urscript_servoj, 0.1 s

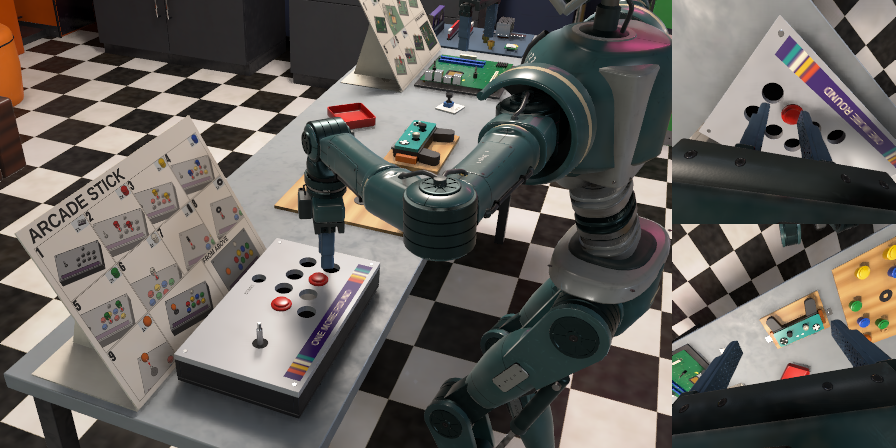R joints -23 134 45 118 131 -83 51, 353 -222 1147, 0 0 -100, 0 100 0, 110. L joints 83 98 -88 129 -92 86 -107, 294 403 949, 0 0 -100, -67 75 0, 35. Torso joints 403. Base. Camera -300 1214 1629, 49 -69 -53, -81 -58 1
servoj([-0.4014, 2.3345, 0.7817, 2.0510, 2.2882, -1.4456, 0.8834]) # right
rq_move(0) # right
servoj([1.4538, 1.7071, -1.5430, 2.2459, -1.6143, 1.4950, -1.8719]) # left
rq_move(173) # left
set_torso([0.403])
set_base([0.000, 0.000, 0.0000])

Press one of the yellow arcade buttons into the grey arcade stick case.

servoj([1.4425, 1.5884, -1.5135, 2.3420, -1.6173, 1.5216, -1.6585]) # left
rq_move(164) # left
set_base([0.000, 0.000, 0.0002])
